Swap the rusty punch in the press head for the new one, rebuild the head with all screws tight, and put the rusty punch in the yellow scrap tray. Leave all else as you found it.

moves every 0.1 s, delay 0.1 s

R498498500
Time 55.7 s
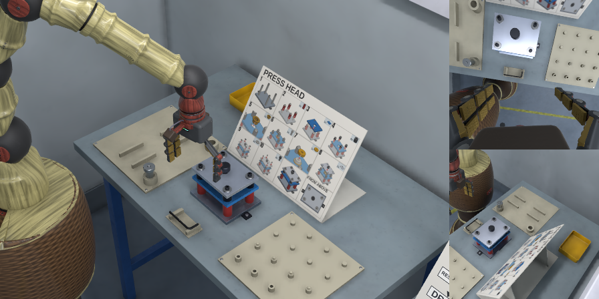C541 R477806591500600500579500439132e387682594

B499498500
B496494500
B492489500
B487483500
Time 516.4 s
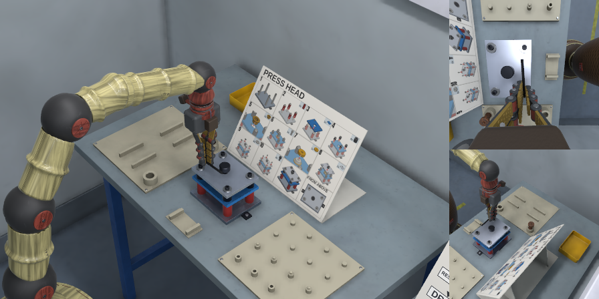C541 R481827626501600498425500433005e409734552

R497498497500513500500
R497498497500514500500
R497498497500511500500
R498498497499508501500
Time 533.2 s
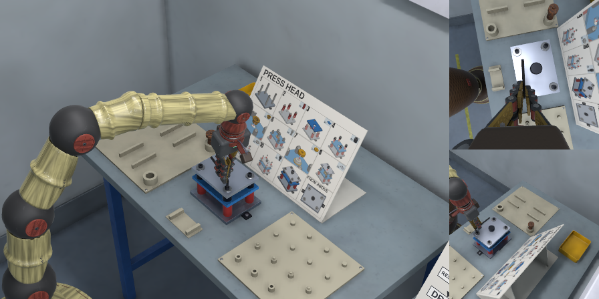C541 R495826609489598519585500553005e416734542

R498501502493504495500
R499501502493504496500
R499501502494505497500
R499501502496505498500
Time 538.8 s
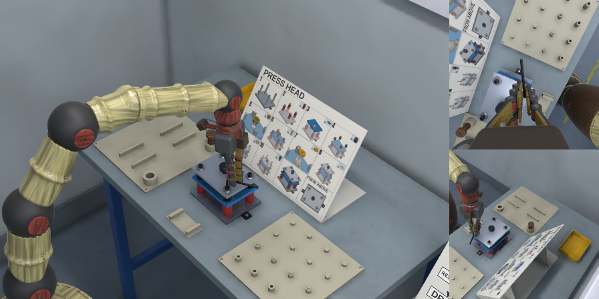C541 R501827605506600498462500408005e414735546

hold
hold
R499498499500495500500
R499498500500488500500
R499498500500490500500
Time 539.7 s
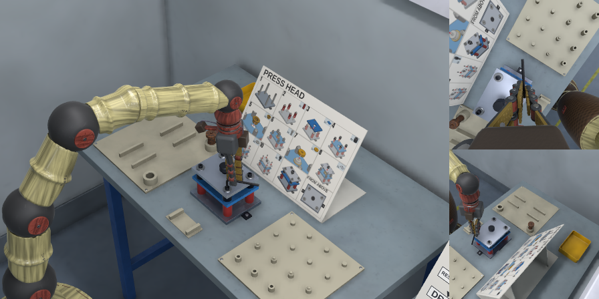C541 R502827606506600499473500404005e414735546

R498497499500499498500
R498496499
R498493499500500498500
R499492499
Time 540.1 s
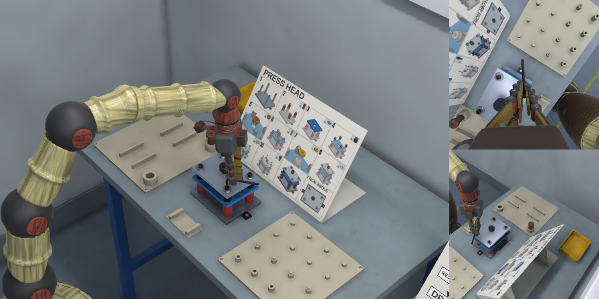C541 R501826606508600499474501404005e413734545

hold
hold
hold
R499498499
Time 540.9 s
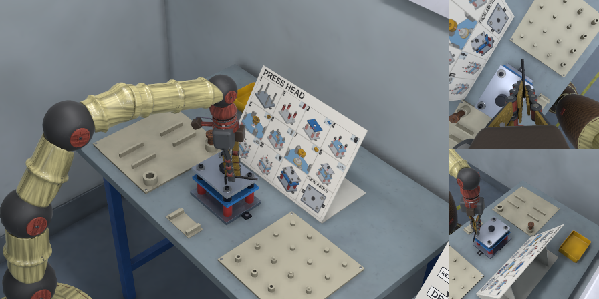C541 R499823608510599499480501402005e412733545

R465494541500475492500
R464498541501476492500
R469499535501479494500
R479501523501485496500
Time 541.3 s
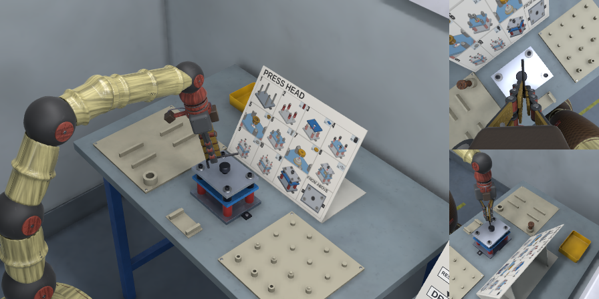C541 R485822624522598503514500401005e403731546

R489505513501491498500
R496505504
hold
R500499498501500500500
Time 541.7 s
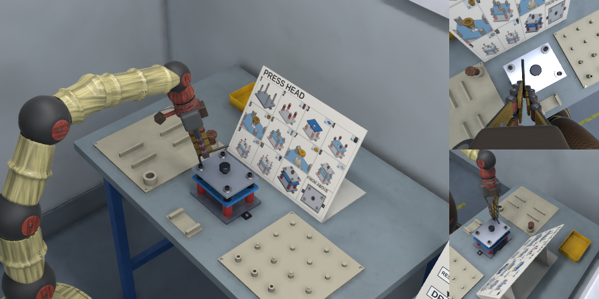C541 R480824630524597507526500403005e400731546

R500498498
hold
hold
hold
hold
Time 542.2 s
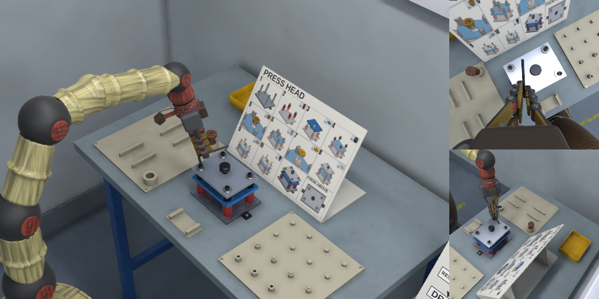C541 R480824630524597507526501403005e399731546

hold
R501498498
hold
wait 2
R499500499
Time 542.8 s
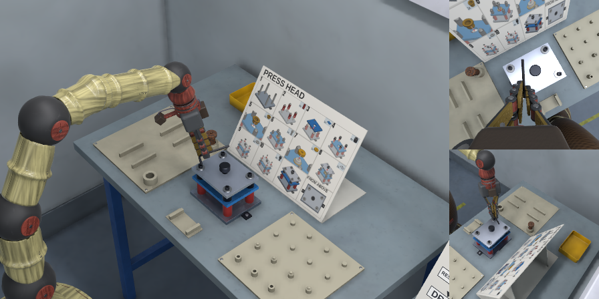C541 R481824630524597507526501403005e399731546

R499502499
R499503499
R500503499
R500502499
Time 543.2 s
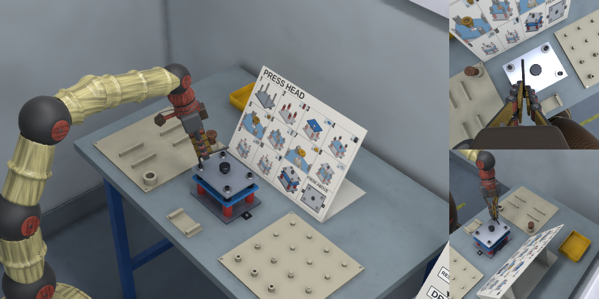C541 R480825630524597507526501403005e400731546

R500501499
R499501500
hold
R499501500
R499501500
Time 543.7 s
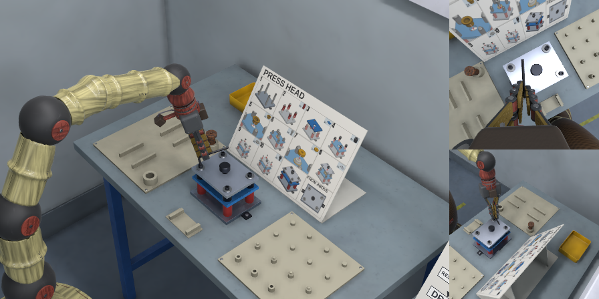C541 R480825630524597507526501403005e400731546

hold
R498500498
R499501497500501502500
R500501497499502504500
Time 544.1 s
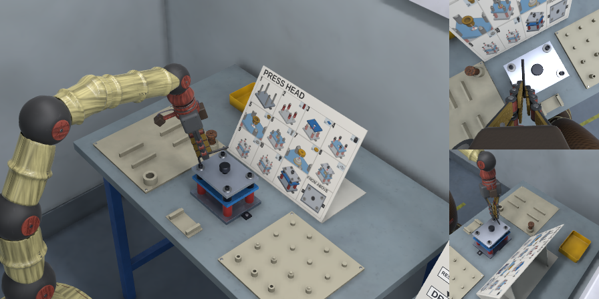C541 R480826631524597507526501403005e400731546

R501501497498503507500
R502501497497503509500
R502502497498504509500
R502503497498505507500
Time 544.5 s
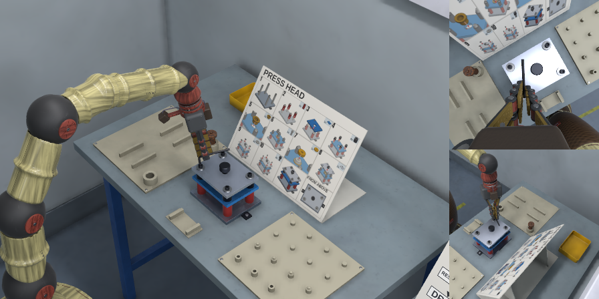C541 R481826630515599505522501402005e404733549

R501502497499505504500
R500501497499505502500
R500501497
R499502498499498500500
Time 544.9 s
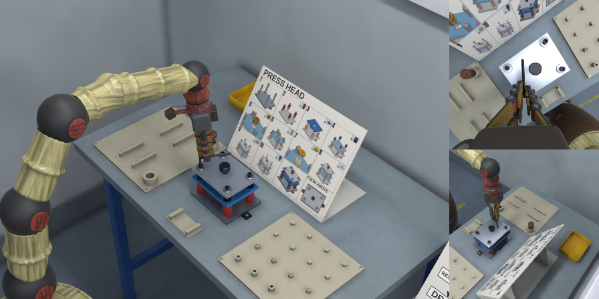C541 R482827630509600503515501401005e407734552

hold
R499502497499498501500
hold
hold
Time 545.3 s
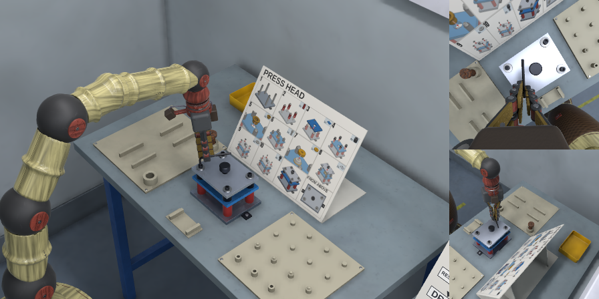C541 R482827630509600503517501401005e407734552

R500498498500501500500
R500499497500504500500
R499500496499507500500
R499500496499509500500
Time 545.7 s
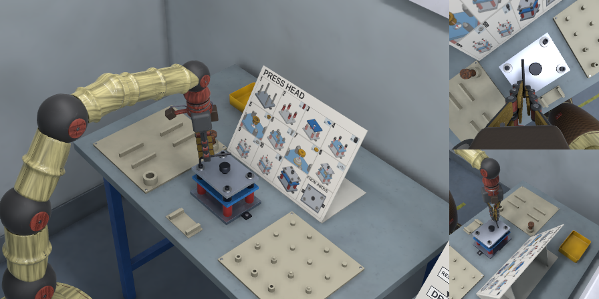C541 R482827630508600503514502401005e407734552

R499500496499510500500
R499500496500512500500
R499500495500514500500
R499500495500512500500
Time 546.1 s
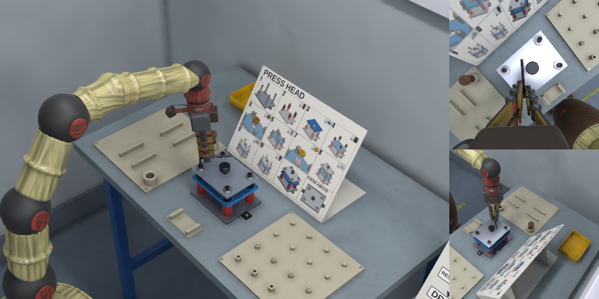C541 R482827630508600501503501400006e408734552

R499498498500496500500
R499498498500494500500
hold
hold
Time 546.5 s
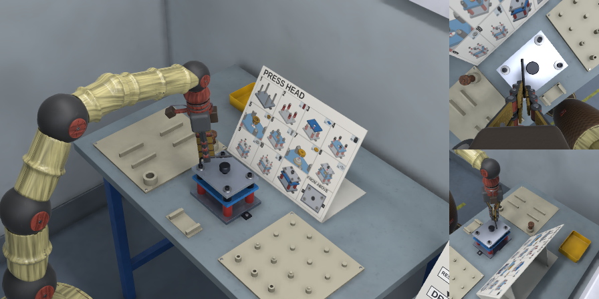C541 R482827630509600502505502400005e407734552

hold
R499498499499495500500
R499498500499488501500
R499498499499490501500
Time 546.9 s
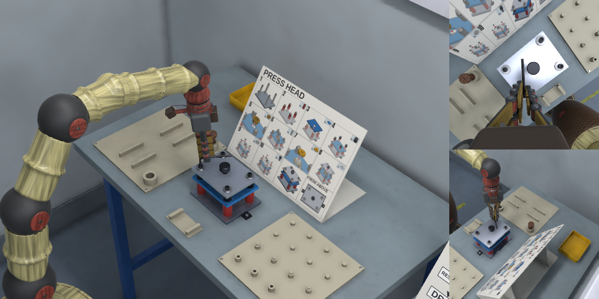C541 R482827630509600502511501401005e407734552

hold
R499498498500499500500
hold
hold
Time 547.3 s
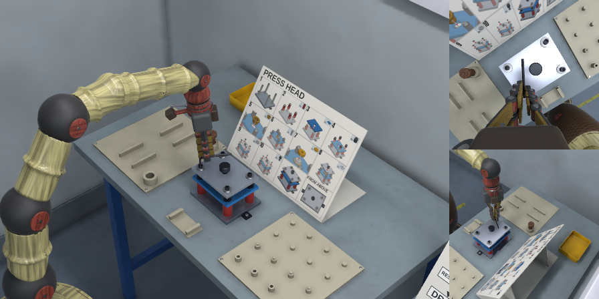C541 R482827630508600503517501401005e408734552

R499497498
R499496498
R499493498
R499491498
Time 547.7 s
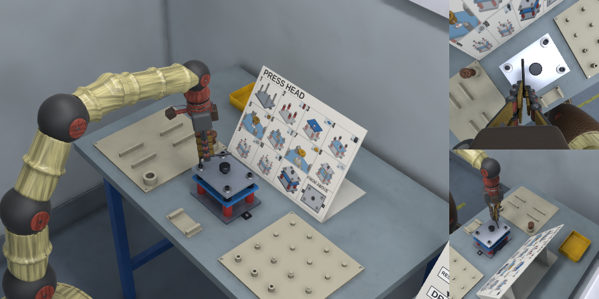C541 R482827630508600502517501401005e407734552

R500493498
hold
hold
R500498499501500500500
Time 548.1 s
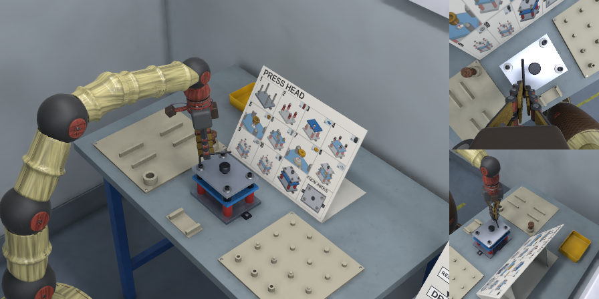C541 R482825630508600502517501401005e408734552

hold
hold
R503494493500503498500
R508489486500507497500
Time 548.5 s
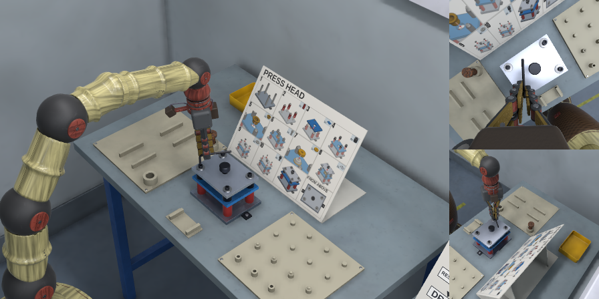C541 R482825630508600503516501401005e407734552

R516489475501510495500
R522494467501513494500
R526497463500514493500
R525497464499514493500
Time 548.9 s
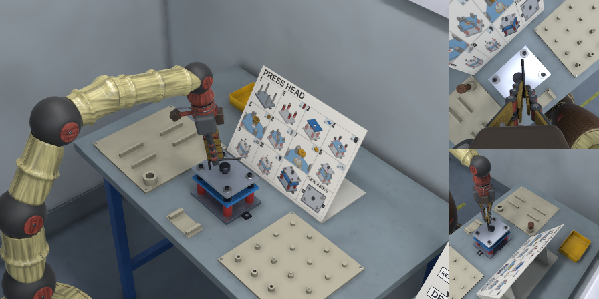C541 R490822619516599502500502400005e405732546

R521499469499512494500
R517500475499510494500
R511503484499507496500
R506504491499504498500
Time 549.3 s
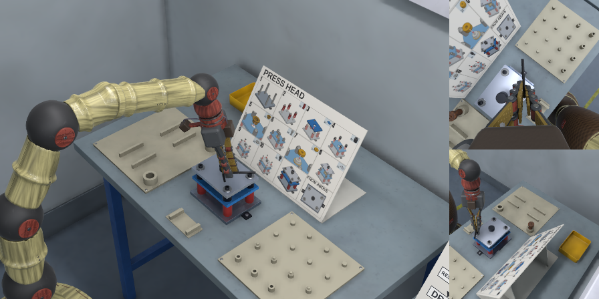C541 R499822607524597498483502401005e404731542

R502503496
R500501498
hold
hold
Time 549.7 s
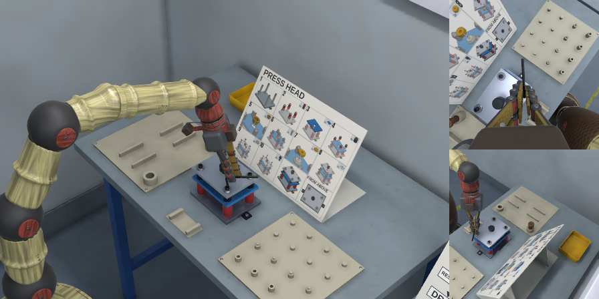C541 R500824605525597497481501402005e405731542

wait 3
R499499500
hold
hold
R499498499
hold
R499499499
R499501499
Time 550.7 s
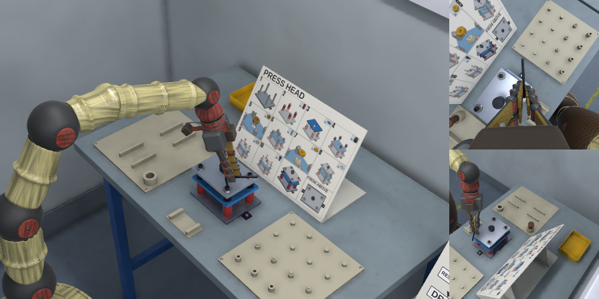C541 R500824606525597497481501402005e405731542

R499503499
R499503499
R499502500
R499501500
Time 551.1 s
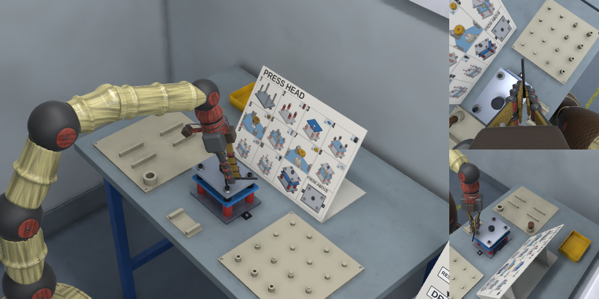C541 R500826605525597497481501402005e405732542

R499502500
R499502501
hold
R499502501
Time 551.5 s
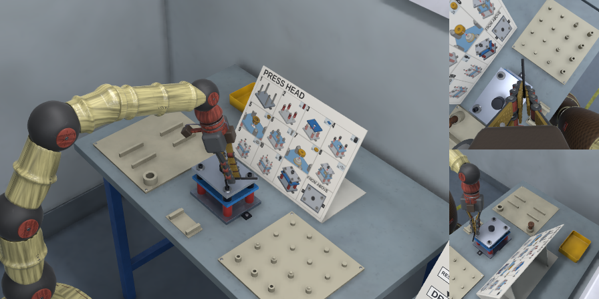C541 R500826606525597497481502402005e405732542

R499502501
R498501500
hold
R498500498501501503500
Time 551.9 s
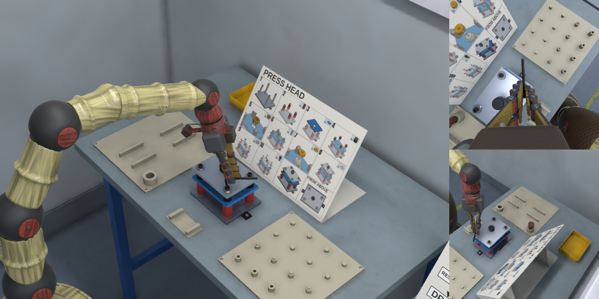C541 R500826607525597497481501402005e405732543

R499501497501502506500
R500502497502503508500
R500502497502504509500
R500502497502505508500
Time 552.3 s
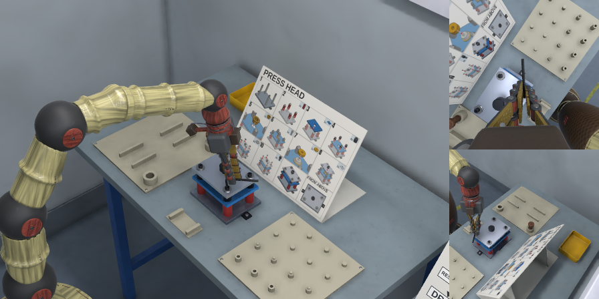C541 R501827606517599499478502403005e408732543

R500502497501506506500
R499501498500505504500
R498501498500503502500
R498501499500500500500
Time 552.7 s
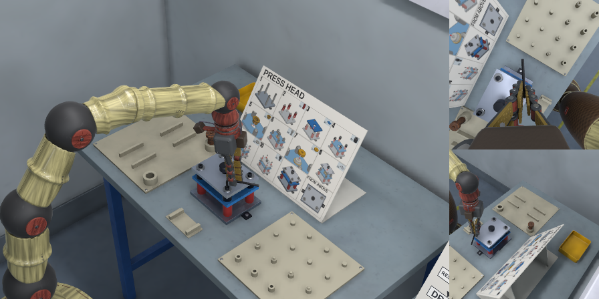C541 R501828606509600499471502404005e413734545

R498501499499498500500
R498501499499498500500
hold
hold
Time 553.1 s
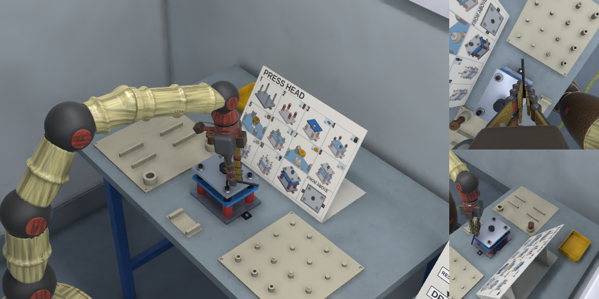C541 R501828606509600499472502404005e413734545

R499499499500500500511
R498500499499499501500
hold
hold
hold
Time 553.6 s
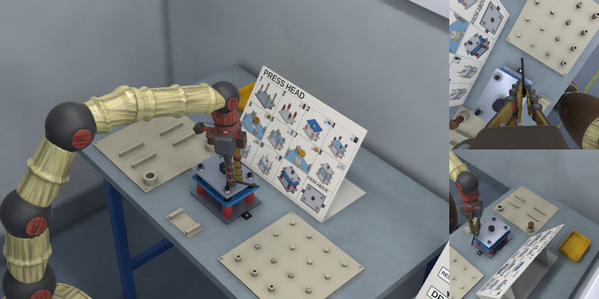C541 R501828605508600499473501404010e413734545

hold
hold
hold
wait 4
R501497499506498504500
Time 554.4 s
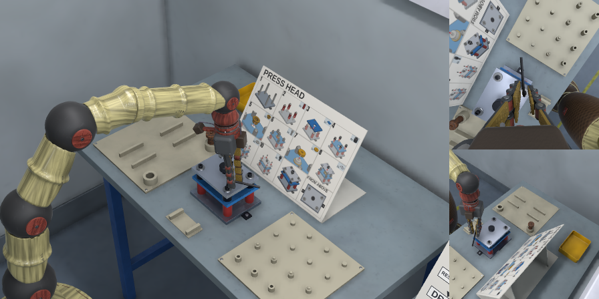C541 R501828605508600499473501404017e413734545

R502497499512497508500
R505498497517497506500
R506499496521499501500
R505499495526501498500
